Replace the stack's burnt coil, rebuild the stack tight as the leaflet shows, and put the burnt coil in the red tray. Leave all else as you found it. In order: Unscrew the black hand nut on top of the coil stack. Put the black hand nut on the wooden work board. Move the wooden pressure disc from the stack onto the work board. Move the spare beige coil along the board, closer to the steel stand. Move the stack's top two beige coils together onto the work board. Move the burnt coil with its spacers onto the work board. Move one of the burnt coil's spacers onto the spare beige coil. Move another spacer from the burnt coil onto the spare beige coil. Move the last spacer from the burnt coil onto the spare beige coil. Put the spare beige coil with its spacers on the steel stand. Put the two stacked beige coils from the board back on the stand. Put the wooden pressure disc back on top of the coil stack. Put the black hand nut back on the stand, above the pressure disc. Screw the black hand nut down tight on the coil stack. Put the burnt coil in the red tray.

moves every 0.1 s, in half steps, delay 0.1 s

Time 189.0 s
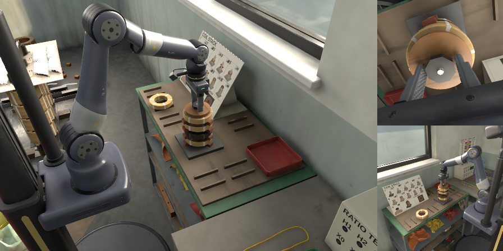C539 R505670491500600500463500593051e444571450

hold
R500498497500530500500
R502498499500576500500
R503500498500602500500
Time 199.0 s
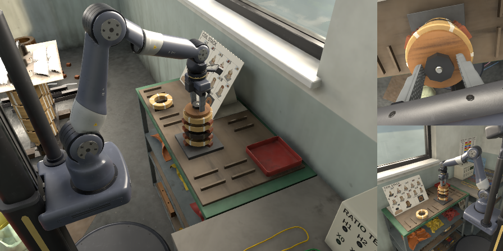C539 R505669491500600500550500413052e444571450

R499500498500612500500
R499498498500610500500
R499498498500610500500
R500498497500610500500
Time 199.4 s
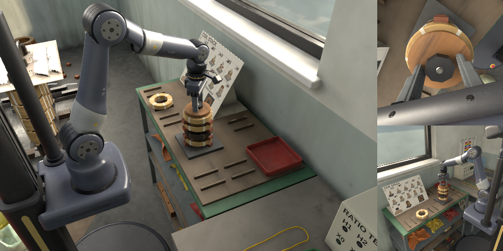C539 R505669491500600500459500409052e444571450

R500500497500610500500
R499500498500610500500
R499498498500612500500
R499498498500610500500
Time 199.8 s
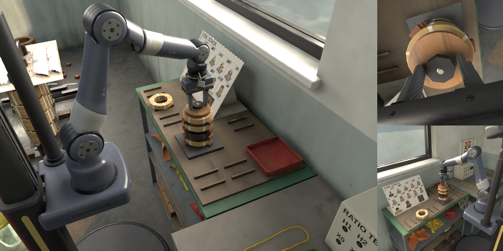C539 R505669491500600500405500469052e444571450

R499498498500610500500
R499500498500612500500
R499500498499596498500
R499498498499556498500
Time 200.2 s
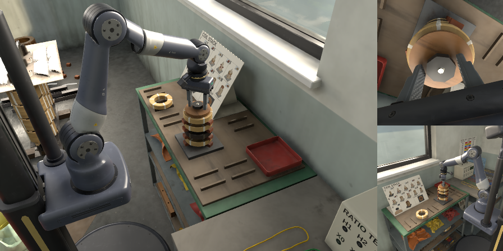C539 R505669491499600500413499550052e444571450

R500498500
hold
hold
R499498498500500500478
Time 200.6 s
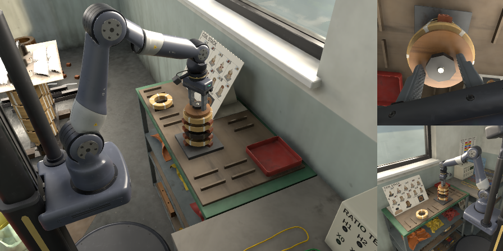C539 R505669491500600500428500570052e444571450

hold
hold
hold
R500500497502498499500
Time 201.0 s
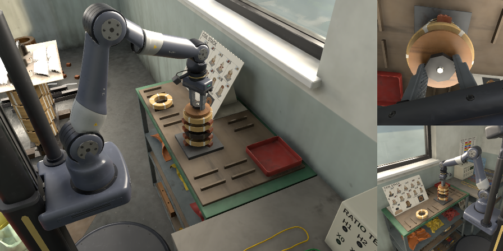C539 R505669491500600500428500570040e444571450

R500500497502466499500
R500500497500422500500
R500500497500396500500
R500500497500390500500
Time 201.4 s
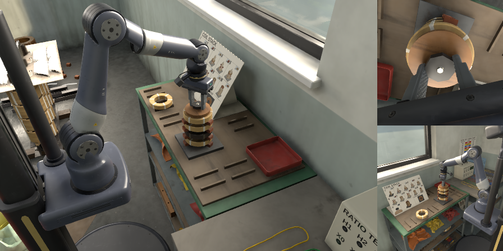C539 R505669491500600500412500547040e444571450

R500500497500386500500
R500500497500390500500
R500500497500388500500
R500500497500388500500
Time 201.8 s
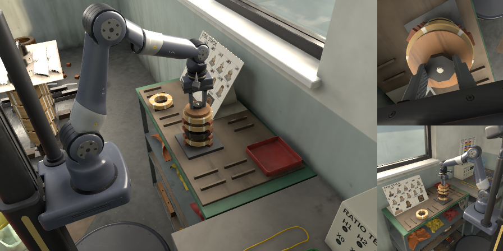C539 R505669491500600500406500467040e444571450

R500500497500390500500
R499500496500388500500
R499500496500388500500
R499500496500388500500
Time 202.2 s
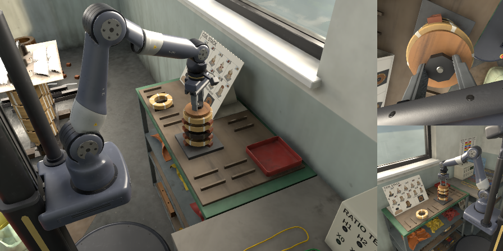C539 R505669491500600500461500408040e444571450

R499500496500388500500
R499500496500388500500
R499500496500388500500
R499500496500390500500
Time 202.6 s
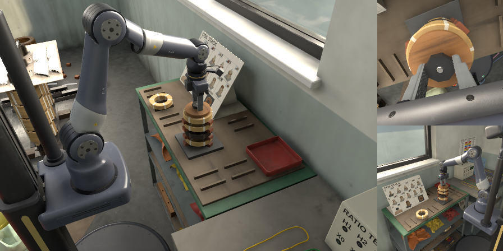C539 R505669491500600500543500410040e444571450

R499500496500388500500
R499500496500388500500
R499500496500390500500
R499500496500388500500
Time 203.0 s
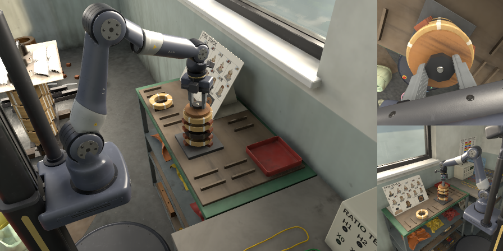C539 R505669492500600500596500471040e444571450

R501500494500388500500
R501500494500390500500
R501500494500392500500
R501500494500388500500
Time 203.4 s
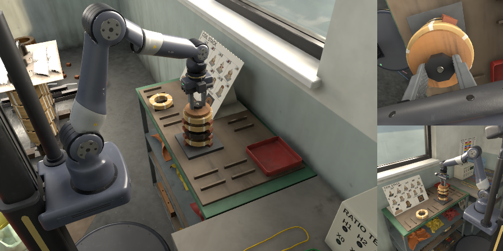C539 R505669491500600500586500551040e444571450

R501500494500388500500
R501500494500388500500
R502500496500390500500
R502500496500390500500
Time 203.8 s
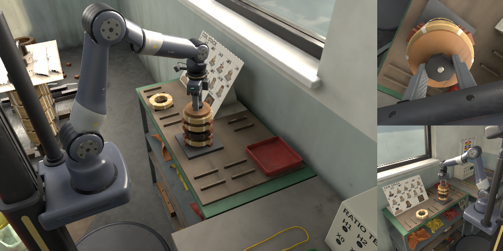C539 R505669491500600500519500598040e444571449

R502500496500422500500
R502500496500466500500
hold
hold
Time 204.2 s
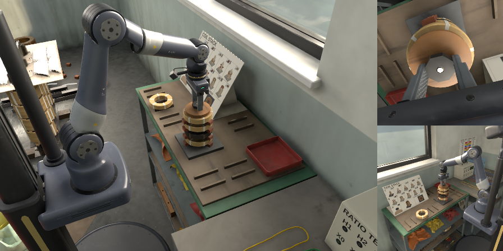C539 R505669491500600500464500593040e444571450

R500500497500500500500
hold
hold
hold
R500500497500500500500
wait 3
R499500498500502500514
R499500498500502500512
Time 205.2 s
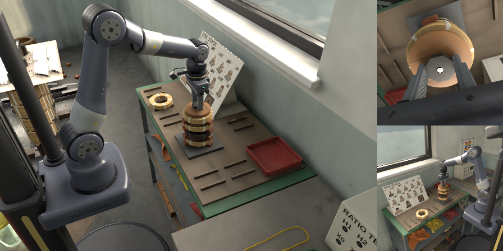C539 R505669491500600500463500593040e444571450

hold
hold
R500498497500502500500
R500498497500538500500
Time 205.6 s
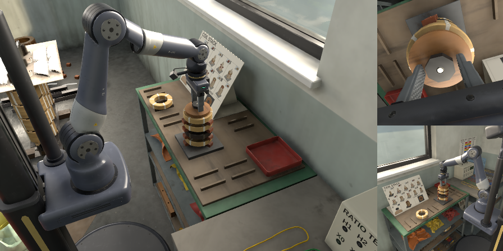C539 R505669491500600500463500593052e444571450

R500498497500584500500
R500500497500606500500
R500500497500608500500
R499498498500610500500
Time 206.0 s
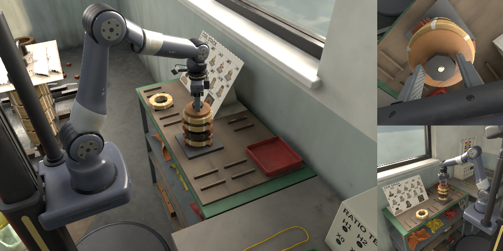C539 R505669491500600500514500599052e444571449

R499498498500610500500
R499498498500610500500
R499500498500610500500
R499500498500610500500
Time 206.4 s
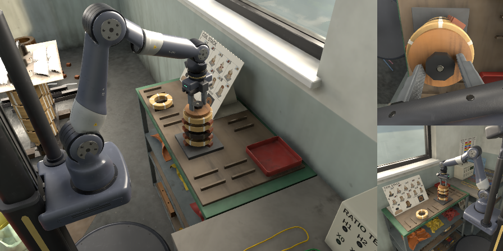C539 R505669491500600500583500556052e444571449

R499498498500610500500
R499498498500612500500
R499498498500610500500
R499500498500610500500
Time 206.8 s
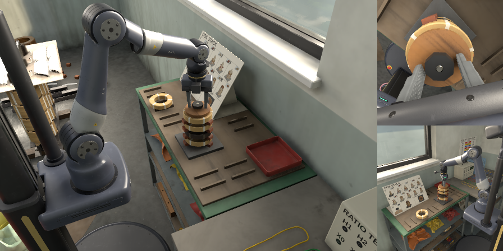C539 R505669491500600500597500477052e444571449

R499500498500610500500
R499500498500610500500
R500498497500612500500
R500498497500610500500
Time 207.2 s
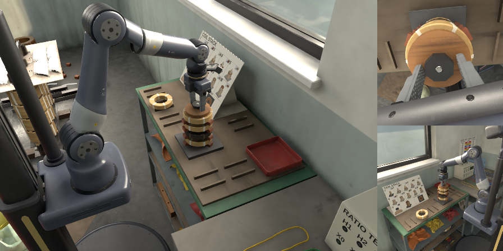C539 R505669491500600500548500412052e444571449

R499498498500612500500
R499500498500610500500
R500500500500610500500
R500498500500610500500
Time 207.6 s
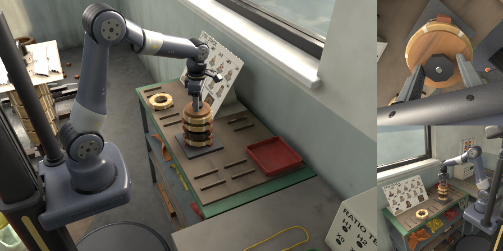C539 R505669491500600499467500406052e444571450

R499498498500612500500
R499500498502612499500
R499500498502608499500
R499498498500612500500
